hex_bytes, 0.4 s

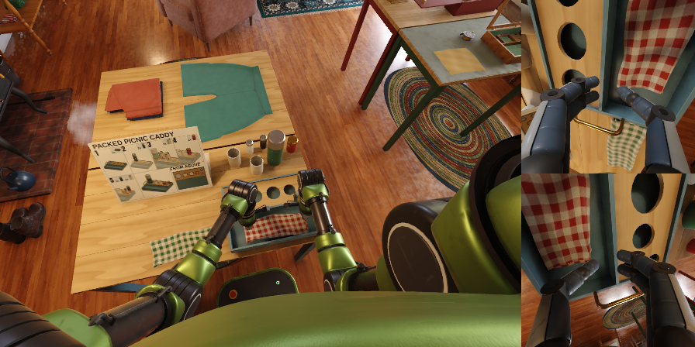R 162 941 344, -6 95 30, -19 -31 93, 25, tips 0 -22 145, 12 20 146, -12 20 147. L -57 940 301, -6 95 30, 19 31 -93, 25, tips 0 22 145, 12 -21 147, -12 -20 146. Base. Camera 1814, 0 89 46, 100 0 0

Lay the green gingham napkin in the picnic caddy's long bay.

81C81979E800800800B778007AE8008008618018008648007F77D2775800800800B8C80085A7FD8007A47F98007A57F9800800800
